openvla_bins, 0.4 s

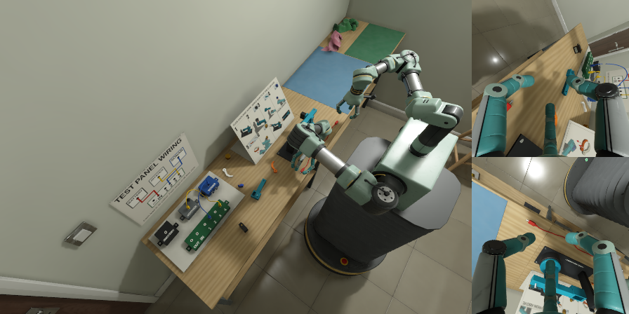R 603 -244 1339, 10 52 85, -61 70 -36, 57, tips 0 -36 146, 31 18 147, -32 18 146. L 324 61 1289, -48 87 15, -41 -7 -91, 59, tips 0 38 147, 32 -19 147, -32 -19 147. Base. Camera 2069, -10 -52 -85

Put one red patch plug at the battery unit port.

128 128 128 128 128 128 102 128 128 128 128 128 128 128 128 128 128 128 128 128 128 128 106 128 128 128 128 128 128 128 128 128 126 79 128
